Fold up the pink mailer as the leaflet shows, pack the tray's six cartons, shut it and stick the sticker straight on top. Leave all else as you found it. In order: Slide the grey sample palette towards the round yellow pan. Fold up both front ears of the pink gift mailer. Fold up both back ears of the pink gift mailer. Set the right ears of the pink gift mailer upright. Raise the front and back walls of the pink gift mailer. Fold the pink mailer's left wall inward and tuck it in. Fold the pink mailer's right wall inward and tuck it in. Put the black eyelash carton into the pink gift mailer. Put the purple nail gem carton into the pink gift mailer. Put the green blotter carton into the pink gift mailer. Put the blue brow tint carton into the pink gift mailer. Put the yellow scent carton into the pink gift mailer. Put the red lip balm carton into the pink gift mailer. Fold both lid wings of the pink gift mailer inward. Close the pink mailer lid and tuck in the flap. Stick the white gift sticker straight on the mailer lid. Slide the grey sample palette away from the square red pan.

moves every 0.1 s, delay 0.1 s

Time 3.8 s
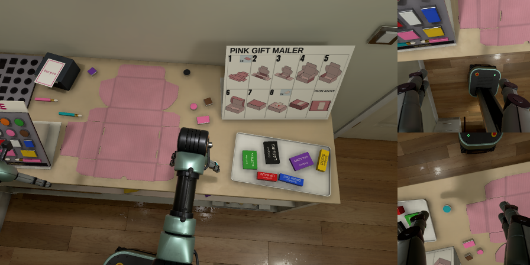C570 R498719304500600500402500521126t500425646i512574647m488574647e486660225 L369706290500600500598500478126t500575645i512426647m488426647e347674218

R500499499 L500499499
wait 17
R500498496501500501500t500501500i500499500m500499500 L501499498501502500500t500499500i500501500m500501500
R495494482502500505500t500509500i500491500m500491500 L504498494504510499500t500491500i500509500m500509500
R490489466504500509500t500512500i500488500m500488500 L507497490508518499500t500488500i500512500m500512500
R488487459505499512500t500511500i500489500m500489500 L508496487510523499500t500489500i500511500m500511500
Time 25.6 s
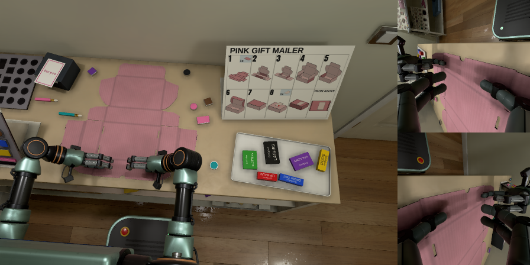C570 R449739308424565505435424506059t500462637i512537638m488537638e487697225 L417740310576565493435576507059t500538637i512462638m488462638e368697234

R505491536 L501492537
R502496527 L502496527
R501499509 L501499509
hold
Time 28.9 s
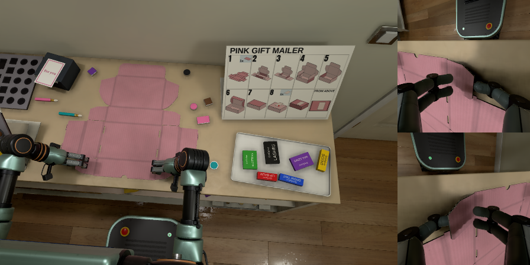C570 R470746305453588506412452508027t500478629i512522631m488522631e493697223 L392747312545589497411545510033t500525629i512475631m488475631e359696235

R501500501t500502501i500495500m500495500 L500503500501499516500
R500500501500499502500t500502501i500495500m500495500 L503501500501500510500t500502501
Rt500503500i500495500m500495500 L507499499t500501500
Rt500503500i500495500m500495500 L509499498
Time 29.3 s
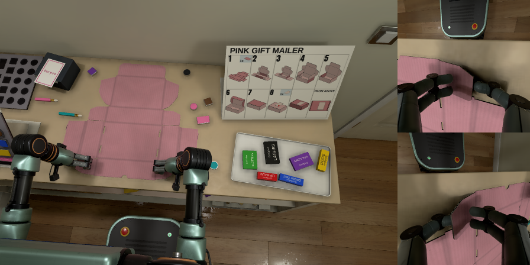C570 R471746306451587505413451507017t500482630i512516631m488516631e495697223 L392748312526597498404526510034t500525630i512475631m488475631e372697233

Rt500504500i500495500m500495500 L509499499
Rt500504500i500495500m500495500 L505499499
Rt500504500i500495500m500495500
Rt500504500i500495500m500495500
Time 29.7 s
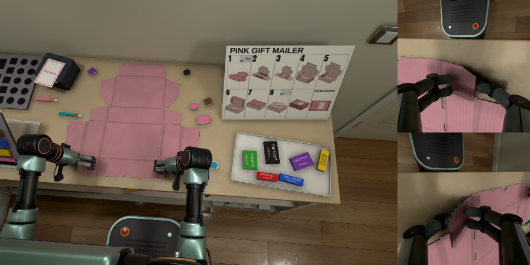C570 R471746306450587505414450507008t500486630i512511631m488511631e495697224 L395748311526597498404526510034t500526630i512475631m488475631e376697233

Rt500500499i500499499m500499499
Rt500503497i500497498m500497498
Rt500506495i500495496m500495496
R500500498t500508495i500494496m500494496 L500499499
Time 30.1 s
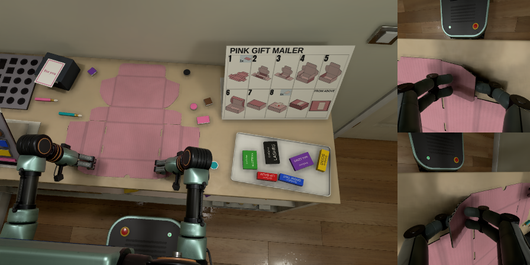C570 R471746306450587505414450507005t500486630i512508631m488509631e495697224 L395748311526597498404526510034t500526630i512475631m488475631e376697233

L500499498
Rt500508496i500494497m500493497
hold
hold
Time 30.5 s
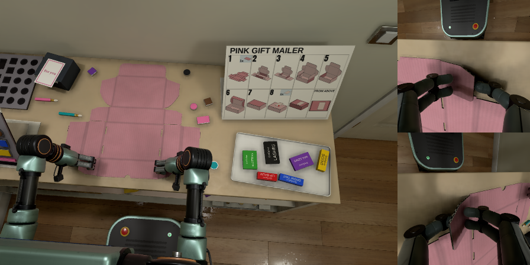C570 R471746306450586505414450507003t500488629i512508630m488508630e495697223 L395748311526597498404526510034t500526630i512475631m488475631e376697233

R501500498500499499500 L504496499499498497500
R501499497500498499500 L508493498499496493500
L508492499499497492500
R500499498499499500500 L508492499499499492500
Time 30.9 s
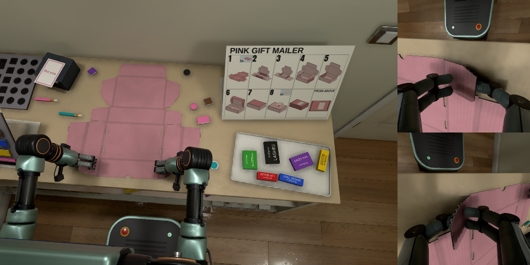C570 R471746306450587505414450506003t500488629i512508630m488508630e495697223 L397747311530595498405530507034t500526630i512475631m488475631e375697233

R499498498 L509492500500500492500
R498498498 L510492500500500492500
R497497499 L511493499500500492500
R497498499 L510495499500500493500
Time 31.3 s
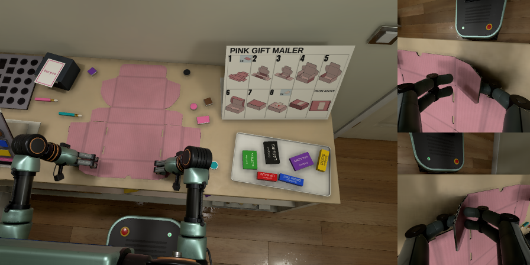C570 R471745305450586503414450505001t500489628i512508630m488508630e495697224 L401744311541591498409541506035t500526630i512475631m488475631e372697233

Ri500493497m500493497 L506497499t500499500
R499499499
hold
Lt500498499
